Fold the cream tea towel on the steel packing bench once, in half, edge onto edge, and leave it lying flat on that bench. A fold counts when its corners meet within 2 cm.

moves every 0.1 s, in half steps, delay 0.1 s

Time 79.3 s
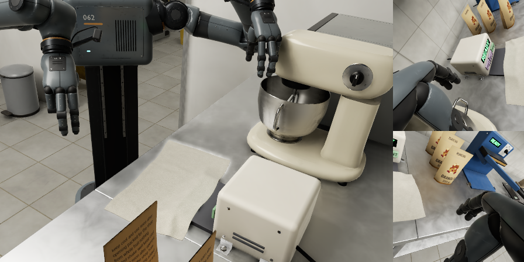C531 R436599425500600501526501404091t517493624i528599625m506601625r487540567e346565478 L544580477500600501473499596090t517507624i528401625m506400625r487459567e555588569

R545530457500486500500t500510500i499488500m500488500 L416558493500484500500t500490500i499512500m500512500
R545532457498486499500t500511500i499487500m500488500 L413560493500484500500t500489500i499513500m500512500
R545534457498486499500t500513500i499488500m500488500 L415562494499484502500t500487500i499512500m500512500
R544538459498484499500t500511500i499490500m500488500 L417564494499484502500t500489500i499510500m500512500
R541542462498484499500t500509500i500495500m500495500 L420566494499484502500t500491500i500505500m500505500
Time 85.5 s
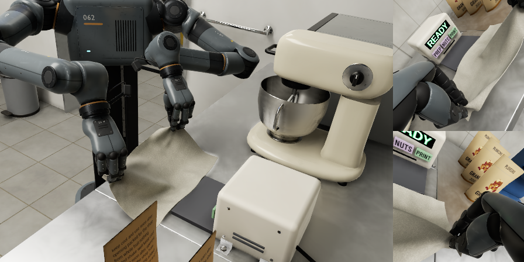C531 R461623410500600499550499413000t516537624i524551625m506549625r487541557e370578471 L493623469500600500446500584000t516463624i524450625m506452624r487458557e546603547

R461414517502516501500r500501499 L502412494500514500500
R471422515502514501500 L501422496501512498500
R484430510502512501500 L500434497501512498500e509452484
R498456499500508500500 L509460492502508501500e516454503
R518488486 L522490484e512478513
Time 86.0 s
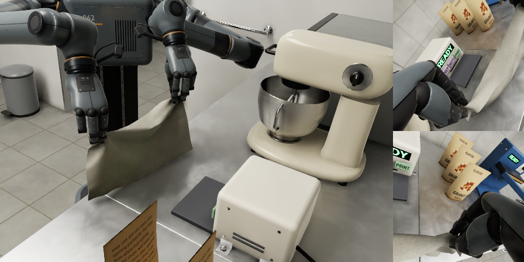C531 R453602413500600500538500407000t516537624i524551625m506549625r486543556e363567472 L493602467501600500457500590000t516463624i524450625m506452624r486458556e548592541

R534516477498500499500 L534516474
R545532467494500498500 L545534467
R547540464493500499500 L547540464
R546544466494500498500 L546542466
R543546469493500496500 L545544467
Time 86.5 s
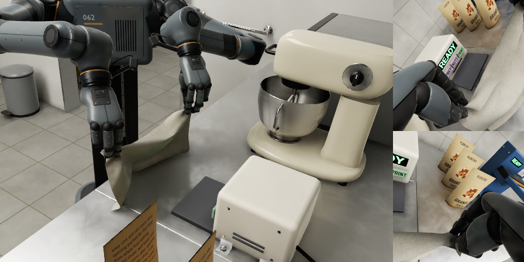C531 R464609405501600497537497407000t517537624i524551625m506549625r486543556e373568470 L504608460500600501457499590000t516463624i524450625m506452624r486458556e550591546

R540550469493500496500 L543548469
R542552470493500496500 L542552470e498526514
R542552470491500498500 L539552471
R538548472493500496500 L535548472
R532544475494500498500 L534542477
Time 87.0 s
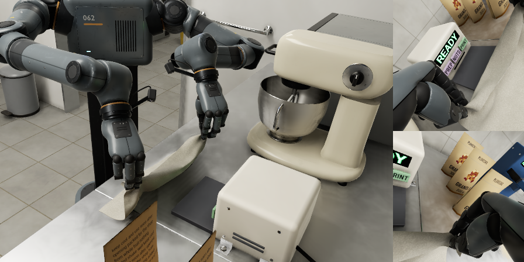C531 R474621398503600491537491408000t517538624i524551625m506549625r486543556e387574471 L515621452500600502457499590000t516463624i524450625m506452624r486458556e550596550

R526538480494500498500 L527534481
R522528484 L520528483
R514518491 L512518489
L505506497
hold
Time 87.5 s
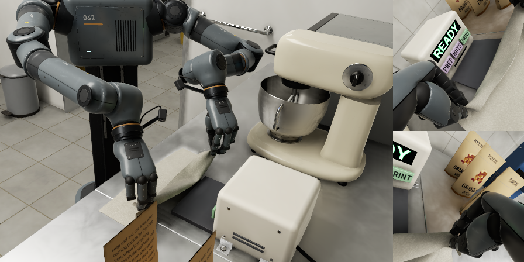C531 R481630393505599488537487408000t517538624i524551625m506549625r486543556e397578473 L522630447500600501457499590000t516463624i524450625m506452624r486458556e550598550

R497500500498500499500 L499498502
hold
R500500500
hold
hold
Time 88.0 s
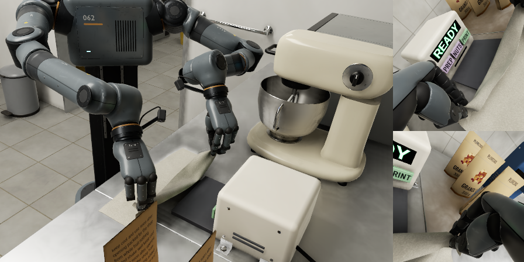C531 R481630393505599488537487408000t517538624i524551625m506549625r486543556e397578473 L522630447500600501457499590000t516463624i524450625m506452624r486458556e550598551

hold
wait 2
R488490505502500501500 L486490509
R473480513503500503500 L470482522
R456478520506500502500 L456478535498500499500
R445482526509500502500 L445482542
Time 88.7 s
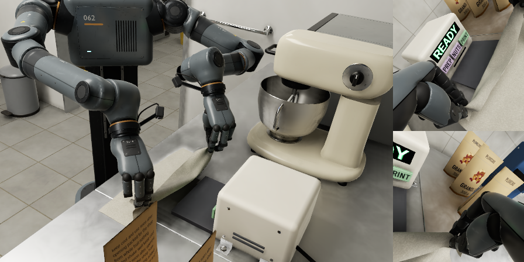C531 R479628394504599488537488408000t517538624i524551625m506549625r486543556e393577472 L519628449500600501457499590000t516463624i524450625m506452624r486458556e550598551

R442496526510498504500e435508496 L440494544
R445510526510498504500 L442510545
R453524523509500505500 L450524539
R463532518507500504500 L460532531
R475536513506500502500 L472534520
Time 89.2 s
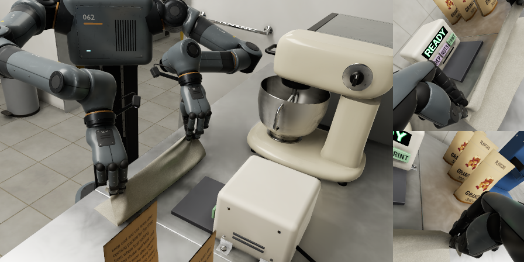C531 R464628401501600496538496408000t517538624i524551625m506549625r486543556e377578470 L503628461501600500457500590000t516463624i524450625m506452624r486458556e549601552

R485530508506500502500 L482532514
R492518503 L492520506499502502500
hold
L502500501500500500500
hold
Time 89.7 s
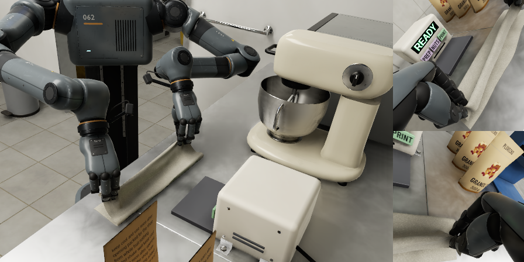C531 R460635403500600500538500407000t517538624i524551625m506549625r486543556e374581471 L499634464500600499458501591000t516463624i524450625m506452624r486458556e548604554

L500500500
hold
hold
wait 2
R493510502 L502512501
R487522502 L503524503
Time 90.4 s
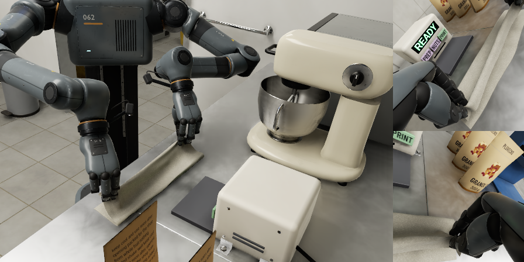C531 R460635403500600500538500407000t517538624i524551625m506549625r486543556e374580471 L499634464500600499458501591000t516463624i524450625m506452624r486458556e548604554

R492530501 L504528501
R497528497501502498500 L504526498503500500500
R500518497
R500506497500500500500 L503506500500500500500
hold
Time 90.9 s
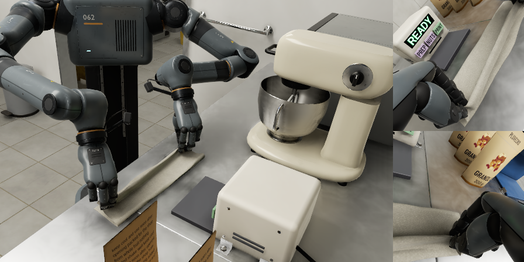C531 R459641403500600500537500407000t517538624i524551625m506549625r486543556e373583471 L500640463500600501458499591000t516463624i524450625m506452624r486458556e547606555

hold
hold
R498498499
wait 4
Rt503525490i499489495m500488493r500500501 Lt503476490i499513494m500510494
Rt502513495i500500499m500499497r500499503 Lt502488495i500502499m500500498r500501503
Rt501494499i501513501m500515500r500499505 Lt501506499i501486500m500485500r500502507
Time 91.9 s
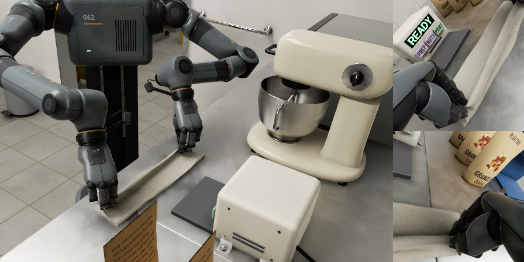C531 R459641403500600500538500407000t517538624i524551625m506549625r486543557e373583471 L500641463500600500458500591000t516463624i524450625m506451624r486458556e548606555

Rt500483500i502520500m500519500r500497507 Lt501516500i502481500m500481500r500501507
Rt500479500i502519499m500518499r500498507 Lt500520501i502479499m500482500r500501506
Rt499486500m500513499r500499505 Lt500512501i501487500m500487501r500500504
Rt500495500i500504500m500506500 Li500495500
Lm500497500
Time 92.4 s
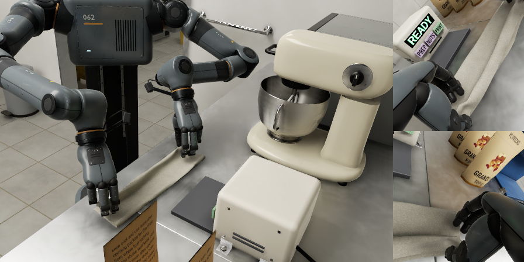C531 R459641403500600500537500407036t517520623i526573624m506572624r487540566e373583471 L500641464500600500458500591036t517480624i526427625m506428625r487460566e548606556

Rt500501500
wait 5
R500496500 L500494500e503494497
R500480500 L500480500e505488494
R496456499 L498460499e503484487
R490430496 L494432495e501480474
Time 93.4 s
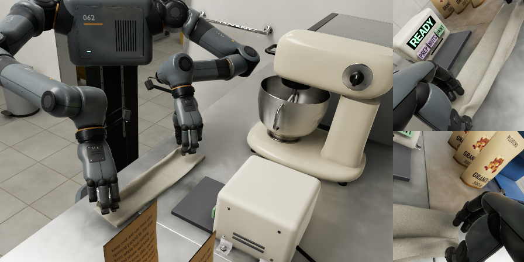C531 R459639403500600500538500407036t517520623i526573625m506573624r487540566e373582471 L500639463500600500458500591037t517480624i526427625m506427624r487459566e548604555

R481412494 L489410488e497476460
R472404489 L485404481e492474448
R469414486 L484412478
R472434489 L487432478
R478456492 L490454484
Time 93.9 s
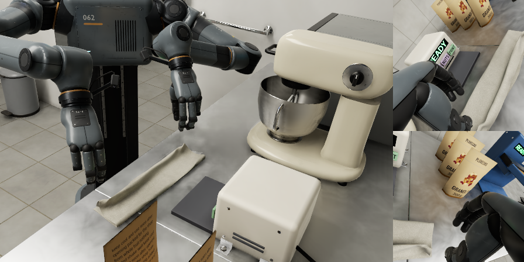C531 R452615400500600500537500407036t517520623i526573625m506573624r487540566e368573471 L497615459500600500458500591037t517480624i526427625m506427624r487459566e547598544

R490478496 L495478493
L498494499
hold
hold
hold
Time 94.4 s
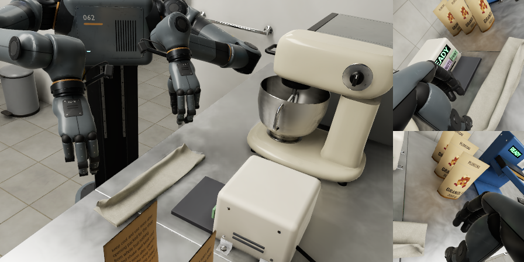C531 R451611399500600500538500407036t517520623i526573625m506573624r487540566e367571471 L496610457500600500458500591037t517480624i526427625m506427624r487459566e546596540

hold
hold
hold
hold
hold
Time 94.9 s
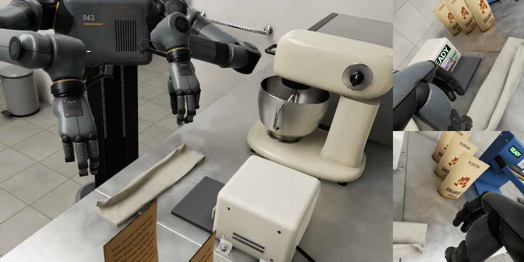C531 R451611399500600500538500407036t517520623i526573625m506573624r487540566e367571471 L496610457500600500458500591037t517480624i526427625m506427624r487459566e546596540

hold
hold
hold
hold
hold
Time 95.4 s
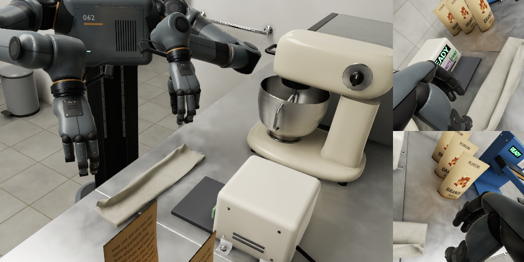C531 R451611399500600500538500407036t517520623i526573625m506573624r487540566e367571471 L496610457500600500458500591037t517480624i526427625m506427624r487459566e546596540

done
